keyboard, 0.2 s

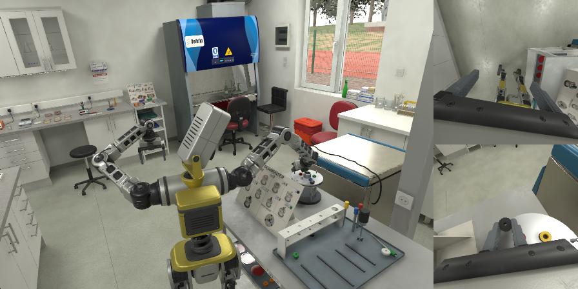R 434 823 1478, -23 70 68, 95 0 32, 24. L -393 631 1332, 0 100 0, 97 0 24, 110. Base. Camera 1004, -3 39 92, 100 7 0

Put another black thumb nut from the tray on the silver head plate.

R> a1 f3 s1 x24
